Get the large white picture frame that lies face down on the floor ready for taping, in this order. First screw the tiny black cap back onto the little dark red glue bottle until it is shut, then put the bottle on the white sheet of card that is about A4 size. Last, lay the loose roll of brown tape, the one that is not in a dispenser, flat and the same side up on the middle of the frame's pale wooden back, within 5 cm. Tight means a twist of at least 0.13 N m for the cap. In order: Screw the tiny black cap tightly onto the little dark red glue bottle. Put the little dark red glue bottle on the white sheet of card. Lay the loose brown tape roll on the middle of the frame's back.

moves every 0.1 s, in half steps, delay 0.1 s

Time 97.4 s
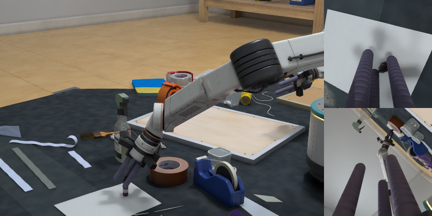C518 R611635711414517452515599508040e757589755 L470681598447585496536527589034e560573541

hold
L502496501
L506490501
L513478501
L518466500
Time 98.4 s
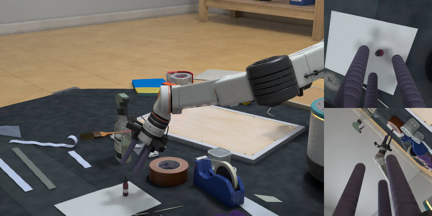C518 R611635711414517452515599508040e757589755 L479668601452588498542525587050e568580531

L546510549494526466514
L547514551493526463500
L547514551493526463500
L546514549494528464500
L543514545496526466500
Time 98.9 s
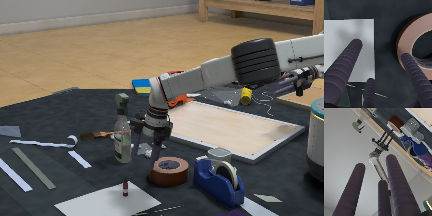C518 R611635711414517452515599508040e756589755 L492671615486599501570510570072e557569545

L532508534498518474500
L521506520498512482500
L511502510
L505500503500502498500
hold
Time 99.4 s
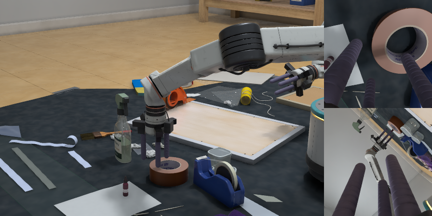C518 R611635711414517452515599508040e757589755 L498673621500600500578500563072e553565553

L500502500
hold
L500512500
L500524500
L500542500
L500554500
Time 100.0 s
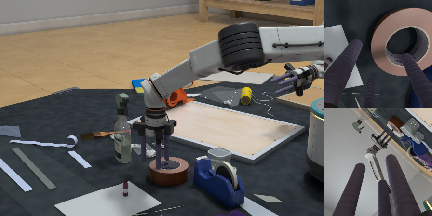C518 R611635711414517452515599508040e757589755 L498676621500600500578500563072e552565556

L500558498
L500550500500500500483
L500534500
L500518500
L500508500
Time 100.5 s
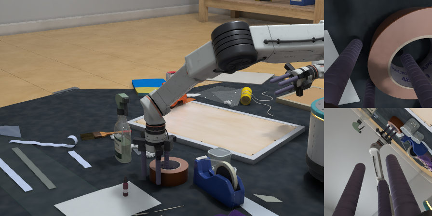C518 R611635711414517452515599508040e756589755 L498689621501600499578500563067e549566563

hold
hold
L500500500500500502472
hold
hold
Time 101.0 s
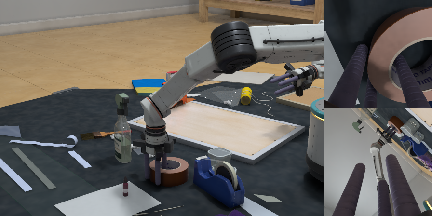C518 R611635711414517452515599508040e757589755 L498690621500600500578500563039e549566563

hold
L500500500500500500490
L500500500500500500490
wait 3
L500494500
L500486500
L500464502
L500450500e511500467
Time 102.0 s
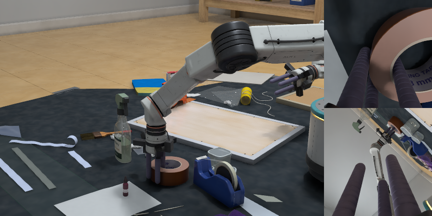C518 R611635711414517452515599508040e757589755 L498688621500600499578501563037e549566562

L500450500e511502469
L500464500e508494482
L500480502
hold
hold
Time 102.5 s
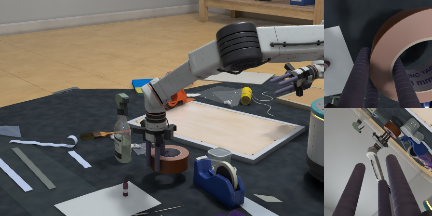C518 R611635711414517452515599508040e756589755 L497678621499600499578501563037e552565556

hold
L507490513502496500500
L517478527501490498500
L527462547501482498500
L537452563502476500500
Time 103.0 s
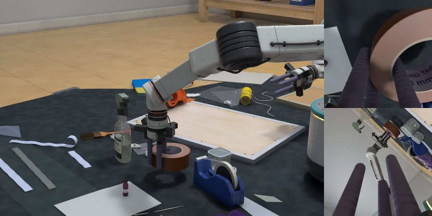C518 R611635711414517452515599508040e756589755 L499676623500600500575500566037e552564557

L544446576500472500500
L547448577500470498500
L547452579501472498500e491470541
L549460577501472498500e492472545
L550470581502472500500e491470558
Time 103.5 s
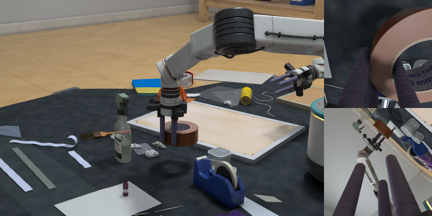C518 R611635711414517452515599508040e756589755 L511663643500600499556501583037e549556565

L551480587502472500500e492468570
L553490586502472500500e493474576
L553494586502472500500
L553496588504472499500
L552496591504472499500
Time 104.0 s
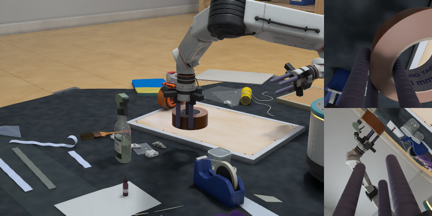C518 R611635711414517452515599508040e757589755 L526659669500600499528501596037e548546590

L551498587502472500500
L553498588502472500500e512492586
L553498588504472499500
L553502586504472499500
L551506587502472500500
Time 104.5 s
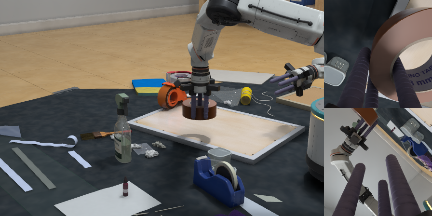C518 R611635711414517452515599508040e757589755 L539659692500600499503501600037e550543610

L550514585502472500500
L550524585502472501500e531514581
L548532583502470501500e533526583
L548538581504470499500e537530582
L548540581504472501500e541536579
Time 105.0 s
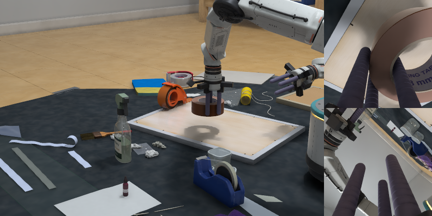C518 R611635711414517452515599508040e757589755 L553665716500600498475502597037e559546636

L541544573502476501500e538544567
L534548558502480501500
L519548537504486501500
L506546517
L499538504502498501500
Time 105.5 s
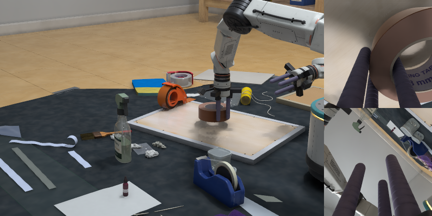C518 R611635711414517452515599508040e757589755 L564677733501600499454501589037e569558654

L498526500
L498514500
L496506501
hold
hold
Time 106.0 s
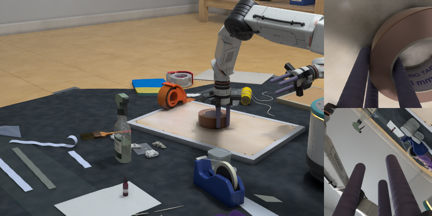C518 R611635711414517452515599508040e757589755 L564684734500600500454500589037e570562656

hold
L500502500500500500514
L500502500500500500505
hold
hold
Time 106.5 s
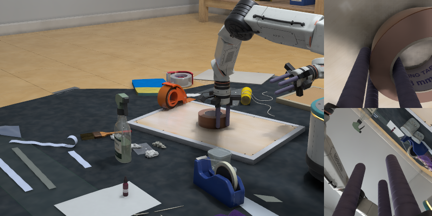C518 R611635711414517452515599508040e757589755 L563684734500600500454500589047e570562656

hold
hold
L500500500500500500509
hold
hold
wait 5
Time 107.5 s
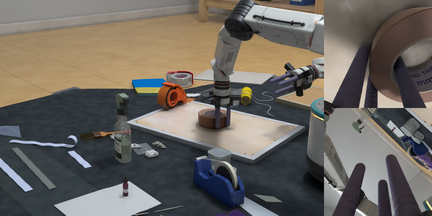C518 R611635711414517452515599508040e757589755 L563684734500600499454501589051e570562656

L500502500502500500515
hold
L500500498
hold
L500498500
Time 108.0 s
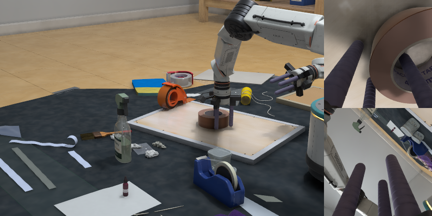C518 R611635711414517452515599508040e757589755 L563684734501600500454500589066e570562655

L500494500
L500484500
L500466500
L502448500
L500438500
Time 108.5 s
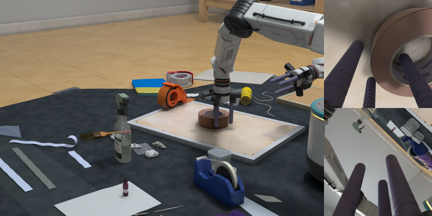C518 R611635711414517452515599508040e757589755 L563679734500600500454500589066e570556654

L500434500e495462487
L500424500498500500500e496458482
L500420498
L500434500
L500456500
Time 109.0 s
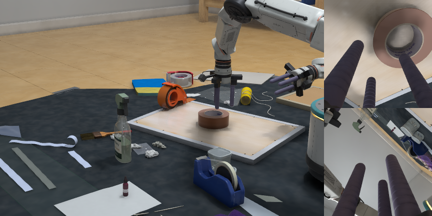C518 R611635711414517452515599508040e757589755 L563660734500600500454500589066e569546650

L500478500
hold
hold
hold
hold
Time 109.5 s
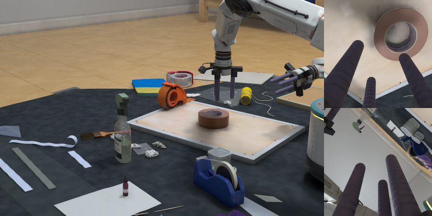C518 R611635711414517452515599508040e757589755 L563654734500600500454500589066e569542649

hold
hold
hold
hold
hold
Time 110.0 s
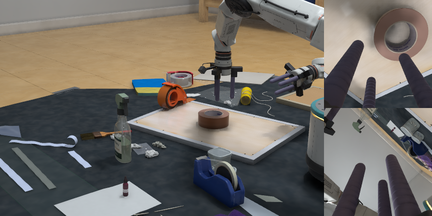C518 R611635711414517452515599508040e757589755 L563654734500600500454500589066e569543649

done
